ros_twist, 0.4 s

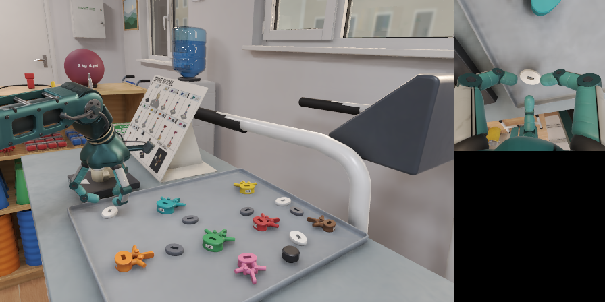R 427 220 897, 0 0 -100, -70 -71 0, 42, tips 0 -31 137, 25 14 136, -25 15 137. Base. Camera 272 -439 1231, 55 77 -31, 82 -57 4

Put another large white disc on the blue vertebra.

twist: {linear: {x: 0.001, y: 0.002, z: -0.053}, angular: {x: 0.00, y: 0.00, z: -0.02}}
gripper: {position: 0.044}
thumb: {thumb_x: 0.000, thumb_y: 0.003, thumb_z: 0.000}
index: {index_x: 0.005, index_y: 0.004, index_z: 0.002}
middle: {middle_x: -0.006, middle_y: 0.002, middle_z: 0.003}
cmd_vel: {linear: {x: 0.000, y: 0.000}, angular: {z: 0.000}}
